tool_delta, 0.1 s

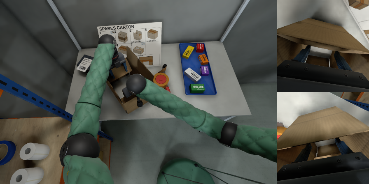R -77 692 346, -19 93 31, -85 0 -53, 80. L -157 690 475, 13 97 -20, 85 0 53, 80. Base. Camera 845, -5 90 44, 100 6 0

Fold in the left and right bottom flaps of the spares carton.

R489500491500499500500 L490500490500501500500 B500500500
